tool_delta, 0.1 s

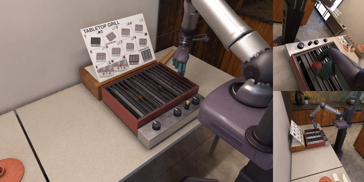R 250 645 951, 0 100 1, -33 0 -94, 24, tips 16 26 124, 24 64 125, 6 65 125, -10 43 56, -22 42 51. Base. Camera 833, 0 64 77, 100 -1 0

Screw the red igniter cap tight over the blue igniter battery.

R505515499500501480485t501516496i499492498m500493498r500500500l500500500 B500500500
